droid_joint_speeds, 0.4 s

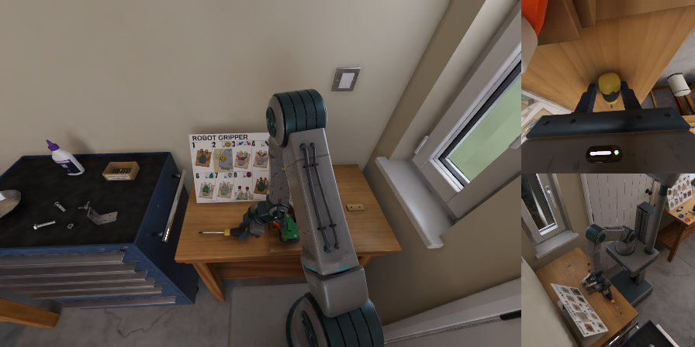R joints -12 45 0 133 102 34 4, 402 198 19, 2 57 -82, -100 5 1, 43. Torso joints 608. Base. Camera 3 146 770, 68 -3 -73, -5 -100 0

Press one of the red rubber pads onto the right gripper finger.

[0.01, -0.23, 0.01, 0.05, -0.31, -0.05, 0.31, 0.61, 0.000, 0.000, 0.000, 0.000]
